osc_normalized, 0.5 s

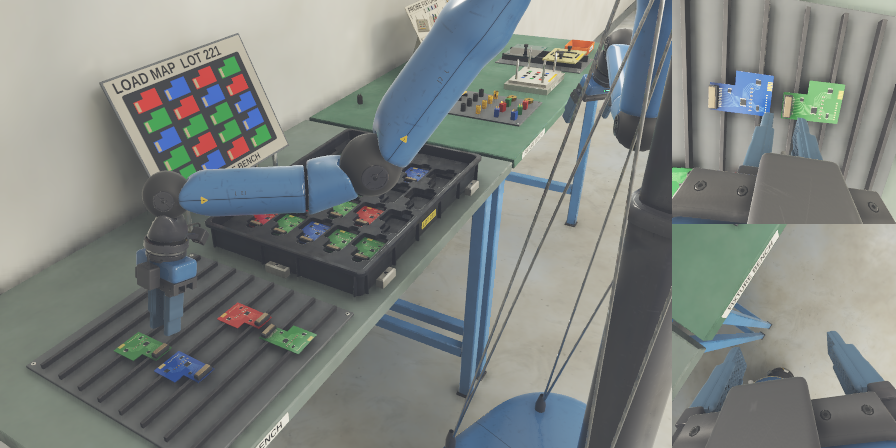R 341 -473 114, 39 -20 -90, -45 -89 0, 94. L 348 707 64, -7 24 -97, 96 27 0, 25. Base. Camera -486 962 729, 69 -51 -51, -62 -79 -4

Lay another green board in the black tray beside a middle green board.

[0.000, 0.000, 0.000, 0.000, 0.000, 0.000, -1.00, -0.022, 0.119, -0.080, -0.003, -0.008, 0.102, 0.47, 0.000, 0.000, 0.000]
